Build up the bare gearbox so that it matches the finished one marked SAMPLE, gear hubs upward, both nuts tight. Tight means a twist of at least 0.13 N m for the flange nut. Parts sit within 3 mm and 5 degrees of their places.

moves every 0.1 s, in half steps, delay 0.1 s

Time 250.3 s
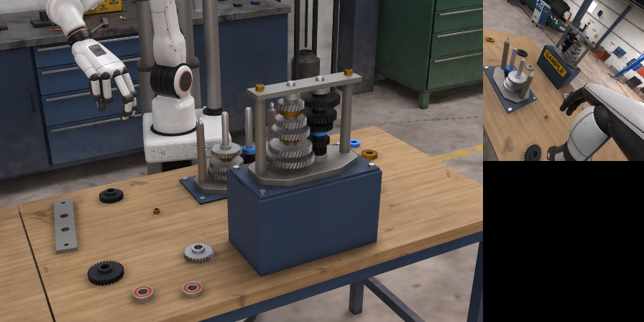C525 R405650655502600500575499434087t521512677i534621678m509621678r486557593l470555584e430576762

R466584494500508503500
R487592499499508504500
R499594501
R502596504499504501500
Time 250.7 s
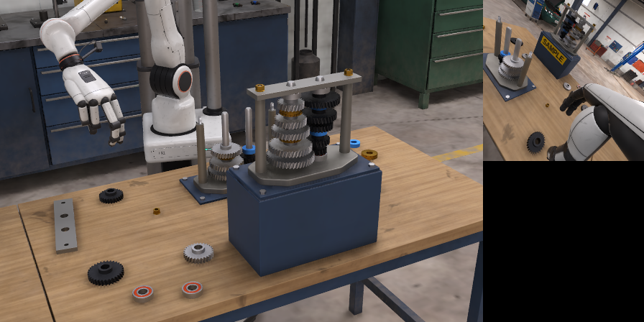C525 R399669654501600501571500430087t521512677i534621678m509621678r486557593l470555584e426577757

R502598504
R502596504
R503590503
R501584501
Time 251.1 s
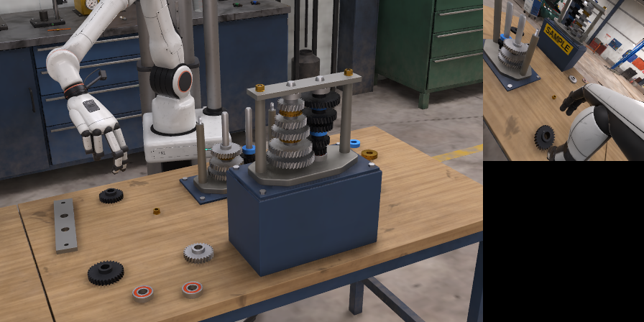C525 R399690654501600501570500429087t521512677i534621678m509621678r486557593l470555584e423578752

R501572501
R501560501
R501544501
R501532501
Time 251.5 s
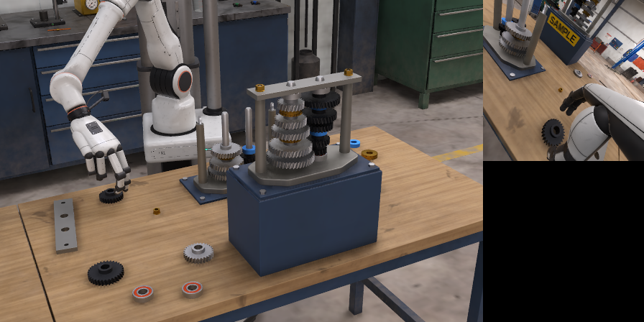C525 R399705654501600501570500429087t521512677i534621678m509621678r486557594l470555584e418580745

R501518501
hold
hold
hold
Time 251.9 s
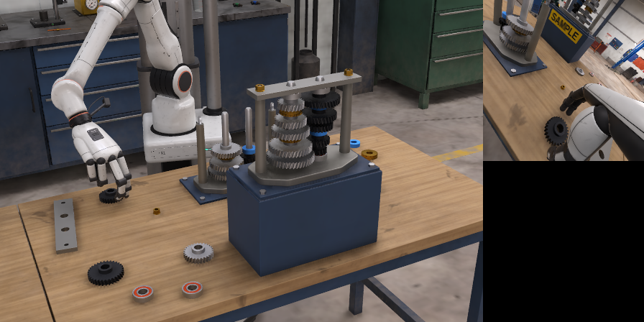C525 R399708654501600500570500429087t521512677i534621678m509621678r486557593l470555584e417581743

hold
hold
hold
R501498501
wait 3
R499504501
R497508503
